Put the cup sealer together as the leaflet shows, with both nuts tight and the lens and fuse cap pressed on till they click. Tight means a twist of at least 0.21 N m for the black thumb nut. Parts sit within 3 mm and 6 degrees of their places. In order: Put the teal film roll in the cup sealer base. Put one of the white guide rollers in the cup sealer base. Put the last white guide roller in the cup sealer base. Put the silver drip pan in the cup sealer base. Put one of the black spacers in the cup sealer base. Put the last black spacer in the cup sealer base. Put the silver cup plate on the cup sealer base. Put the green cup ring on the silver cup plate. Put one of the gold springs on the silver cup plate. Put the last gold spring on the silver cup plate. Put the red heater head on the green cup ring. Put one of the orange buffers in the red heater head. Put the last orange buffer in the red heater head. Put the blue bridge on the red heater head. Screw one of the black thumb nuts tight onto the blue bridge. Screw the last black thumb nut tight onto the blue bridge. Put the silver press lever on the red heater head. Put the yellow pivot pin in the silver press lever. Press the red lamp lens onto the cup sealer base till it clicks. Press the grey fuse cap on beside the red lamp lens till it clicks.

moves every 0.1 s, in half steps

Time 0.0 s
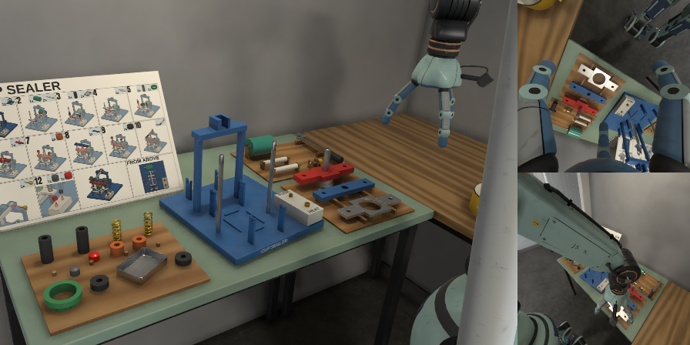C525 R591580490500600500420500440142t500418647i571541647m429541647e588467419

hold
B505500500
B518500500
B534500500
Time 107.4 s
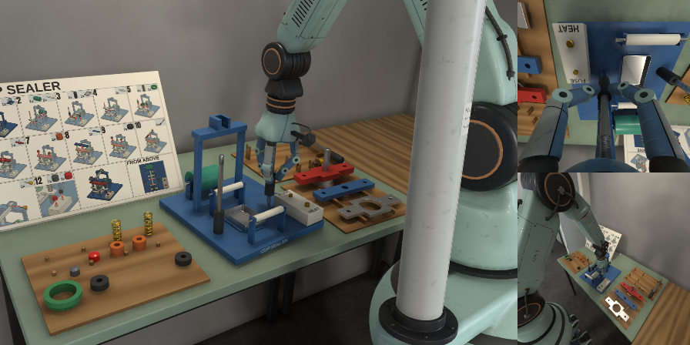C525 R513613487498600501402498481015t500486646i513508646m485508646e548480448

R498500499t499509496m515492491
hold
Rt499507497i491497496m512494494
Rt500502499i497499499m504498499
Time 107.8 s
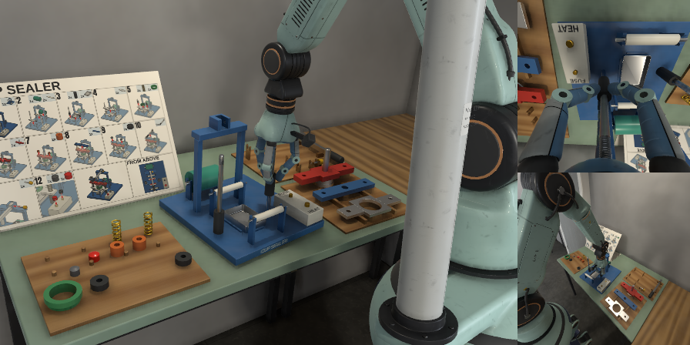C525 R513613487498600501402498481015t500485646i514507646m485508646e548480448

Rt500499500i501501500m499501500
Rt500497500i503502500m497502500
Rt500495500i504503500m496503500
Rt500486500i511507500m489507500
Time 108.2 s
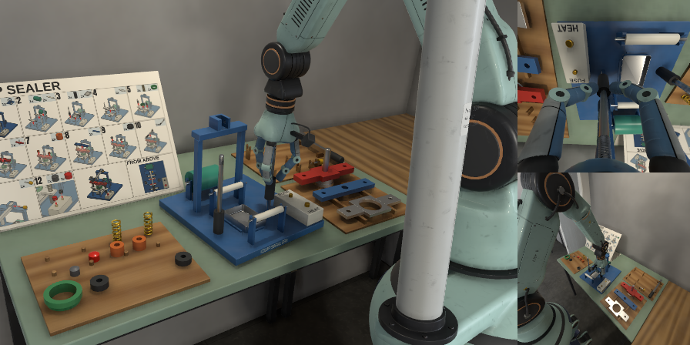C525 R513613487498600501402498481024t500481647i517510646m482510647e547480448

Rt500488500i509506500m492505500
Rt500492500
Rt500498500m499501500
hold
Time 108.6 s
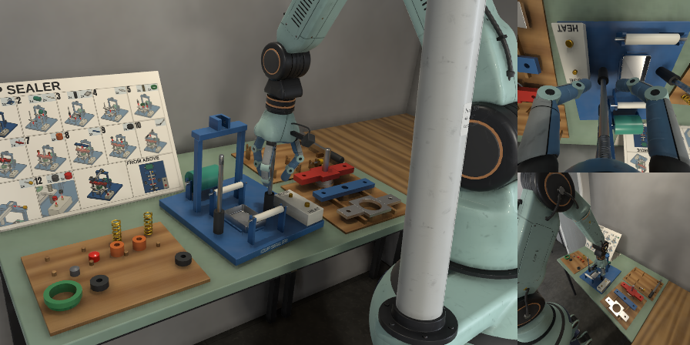C525 R513613487498600501402498481042t500470647i525515646m475514647e547480448

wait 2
R500498500
R500486500
R500470500
R500454500
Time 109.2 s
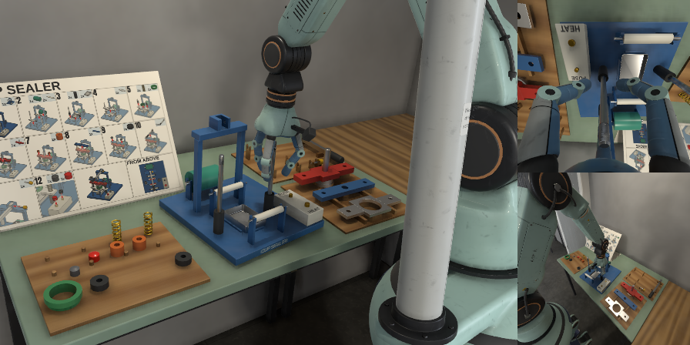C525 R513609487498600501402498481042t500471647i525515646m475514647e549478447

R499440502
R499432502
R500430500
R500428500
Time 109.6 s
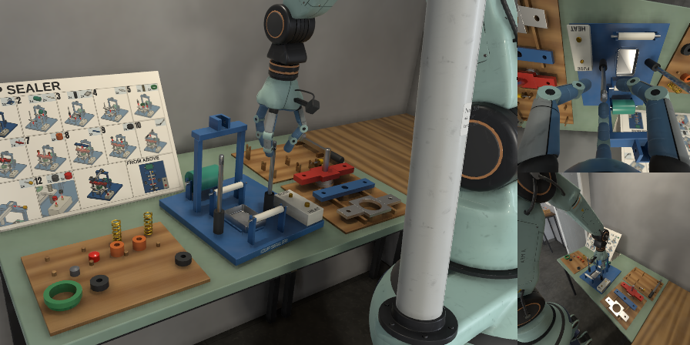C525 R513594487497600501402498481042t500471647i525515646m475514647e555473439

R500434500
R500460500
hold
hold
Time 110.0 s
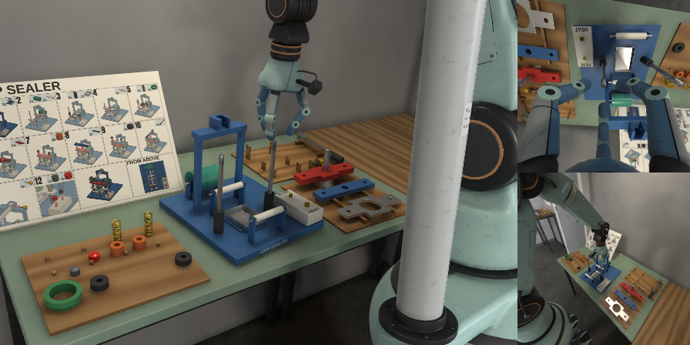C525 R513587487498600501402498481042t500471647i525515646m475514647e559470435

hold
R512498503t500494500i505503500m494503500
R526496506t500482500i516509500m484509500
R540494509499502497500t500471500i525514500m475515500
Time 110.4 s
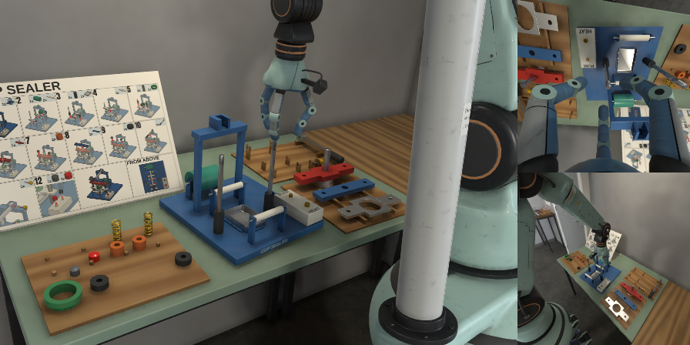C525 R516586488498600501402498481063t500460647i534520647m466519647e560469435

R555494511t500465500i532518500m469518500
R561496512499504497500t500467500i531517500m469518500
R566500515t500479499m479512499
R572510513499504497500t500490499i510506499
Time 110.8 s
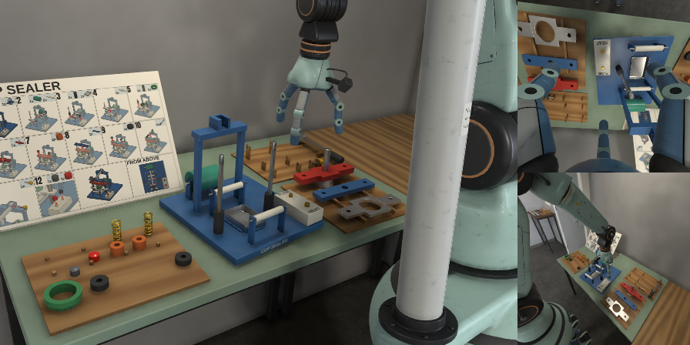C525 R530586491499600500401499483138t500423647i567538647m433538647e564468433

R574520512499506497500t500496499
R575532510501506498500
R576540508501506498500t500499500
R577544507501506498500
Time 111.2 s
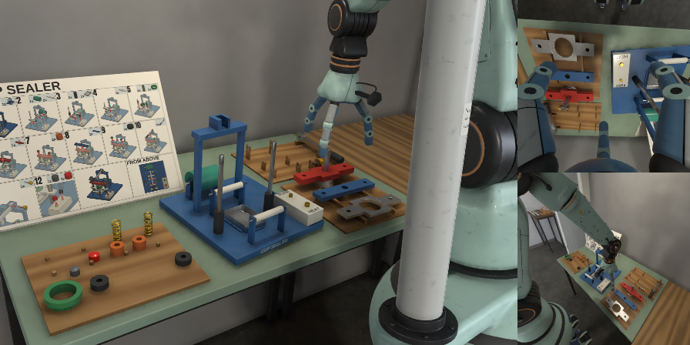C525 R547593493499600500401499488142t500420646i568539647m432539647e567468435

R577546507501506498500
R577544507500506500500
R575542506
R571544506501504498500
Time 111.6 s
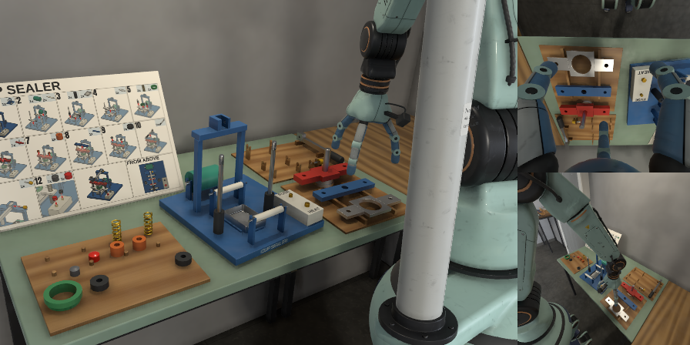C525 R563603495499600500400499491142t500421647i568539647m432539647e570470442

R564548507501506498500
R555554507
R547556505501502498500
R534558503
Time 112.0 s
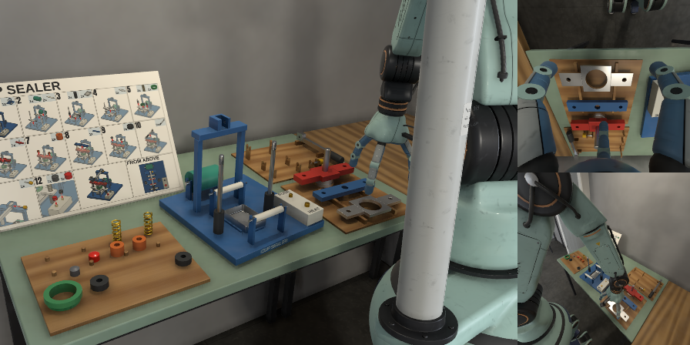C525 R574615496499600500400499494142t500421647i568539647m432539647e573475452

R523562503501502498500
R517560502
R513554502
R509548500
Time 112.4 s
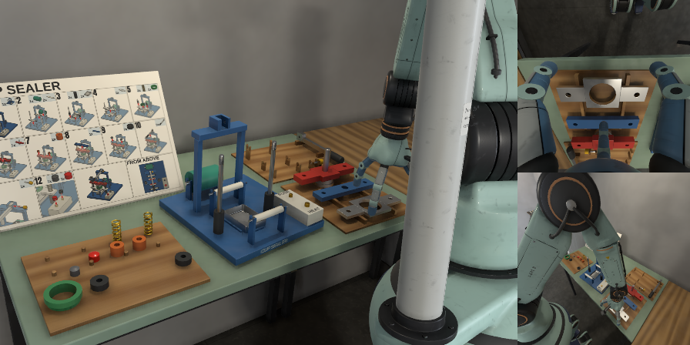C525 R578627497500600500400500494142t500421647i568539647m432539647e574483464

R504540500
R502534501
R499528502
R499520502
